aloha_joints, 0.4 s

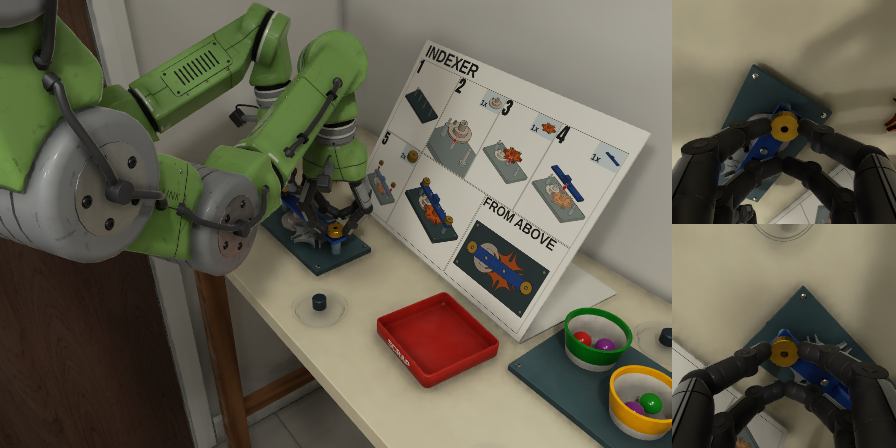R joints -30 9 28 68 137 126 31, 497 48 59, 6 5 -100, -71 70 0, 20, tips 19 -17 146, 18 19 146, -18 6 142, -18 -6 142. L joints 1 -7 36 80 139 132 -17, 493 172 61, 7 -12 -99, 87 50 0, 20, tips 18 18 146, 18 -18 146, -18 -7 142, -18 5 142. Torso joints 818. Base. Camera 66 -574 569, 47 68 -56, 82 -57 -1
[0.010, -0.130, 0.632, 1.397, 2.426, 2.301, -0.297, 0.16, 0.018, 0.018, 0.146, 0.018, -0.018, 0.146, -0.018, -0.007, 0.142, -0.018, 0.005, 0.142, -0.527, 0.162, 0.487, 1.188, 2.384, 2.194, 0.534, 0.15, 0.019, -0.017, 0.146, 0.018, 0.019, 0.146, -0.018, 0.006, 0.142, -0.018, -0.006, 0.142, 0.818, 0.000, 0.000, 0.000]

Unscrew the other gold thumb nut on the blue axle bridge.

[-0.025, -0.101, 0.509, 1.526, 2.348, 2.244, 0.721, 0.04, 0.018, 0.002, 0.140, 0.018, 0.003, 0.138, -0.018, 0.003, 0.137, -0.018, -0.005, 0.137, -0.522, 0.107, 0.610, 1.098, 2.415, 2.234, -0.462, 0.04, 0.019, -0.002, 0.140, 0.018, -0.002, 0.138, -0.018, -0.003, 0.137, -0.018, 0.003, 0.138, 0.818, 0.000, 0.000, 0.000]
